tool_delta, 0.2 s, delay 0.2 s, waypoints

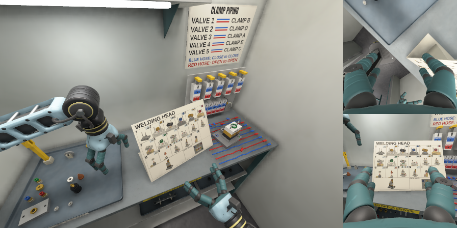R 113 467 205, -51 -7 86, 86 0 51, 112, tips 19 -66 131, 19 66 131, -19 66 131, -19 -66 131. L -208 378 243, 1 100 1, 37 -1 93, 91, tips 19 54 131, 19 -54 131, -19 -53 131, -19 54 131. Base. Camera 1478, 0 62 78, 100 0 0

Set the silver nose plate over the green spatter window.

R500500500500500499500t500500500i500500500m500500500r500500500 L574444527500501518501t500499500i500500500m500500500r500500500 B500501500
